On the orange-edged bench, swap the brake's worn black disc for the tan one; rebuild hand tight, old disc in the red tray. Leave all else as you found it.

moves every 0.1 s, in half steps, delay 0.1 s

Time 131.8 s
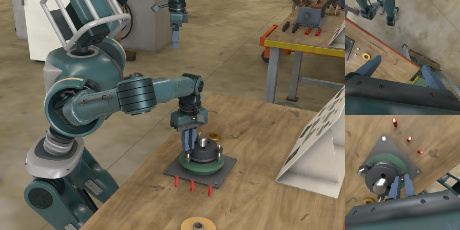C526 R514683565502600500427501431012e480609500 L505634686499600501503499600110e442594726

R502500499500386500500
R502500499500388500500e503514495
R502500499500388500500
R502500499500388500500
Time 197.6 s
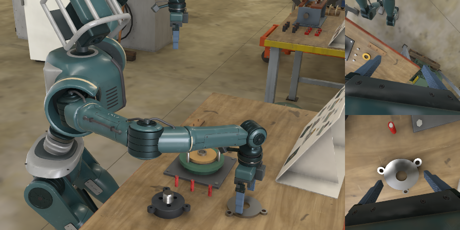C526 R555700521498600500543501590110e485635496 L505634686499600501503499600110e442594726

R499524498
R500514500
hold
hold
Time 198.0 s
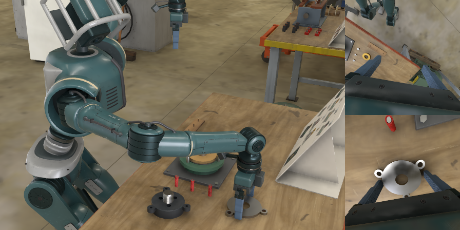C526 R555705521498600500543501590110e485638496 L505634686499600501503499600110e442594726

hold
R500500500500500500460
R500500500500500500460
R500500500500500500460
R500500500500500500460
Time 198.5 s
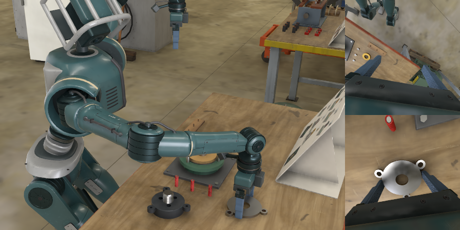C526 R555705521498600499543502590098e485638496 L505634686499600501503499600110e442594726

R501500502500500500490
R500500500500500500490
R502492499500500500490
R502478499
R503468500
R501470502
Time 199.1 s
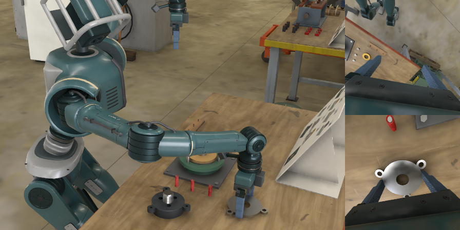C526 R555703521497600499543502590098e485637496 L505634686499600501503499600110e442594726

R500478500
R500486500
hold
hold
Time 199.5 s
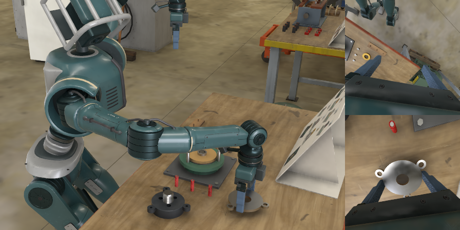C526 R555699521498600499543502590098e485636495 L505634686499600501503499600110e442594726

hold
R498476504
R494452511
R486436526
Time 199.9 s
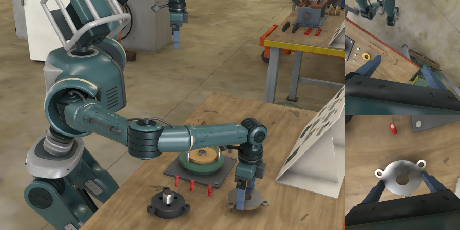C526 R555696521498600500543501590098e485635495 L505634686499600501503499600110e442594726

R475432541
R465436560e492466499
R455444577e494468502
R451454583501498502500e501476507
